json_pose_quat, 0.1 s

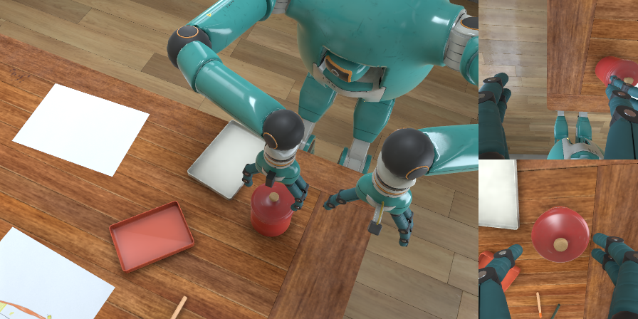R 549 -44 135, 0 0 -100, 0 100 0, 95, tips 0 -58 146, 12 54 147, -12 54 147. L 580 151 236, 0 0 -100, 0 -100 0, 126, tips 0 75 145, 12 -74 147, -12 -74 147. Camera 1010 75 1042, -47 -21 -86, -42 91 1
{"right": {"position": [0.549, -0.044, 0.135], "rotation": [0.001, -0.001, -1.000, 0.001], "gripper": 0.095, "thumb": [0.000, -0.058, 0.146], "index": [0.012, 0.054, 0.147], "middle": [-0.012, 0.054, 0.147]}, "left": {"position": [0.580, 0.151, 0.236], "rotation": [0.000, 1.000, 0.001, 0.000], "gripper": 0.126, "thumb": [0.000, 0.075, 0.145], "index": [0.012, -0.074, 0.147], "middle": [-0.012, -0.074, 0.147]}}

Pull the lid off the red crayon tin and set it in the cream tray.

{"right": {"position": [0.549, -0.044, 0.123], "gripper": 0.081, "thumb": [0.000, -0.052, 0.146], "index": [0.012, 0.043, 0.147], "middle": [-0.012, 0.043, 0.147]}, "left": {"position": [0.580, 0.151, 0.235]}}
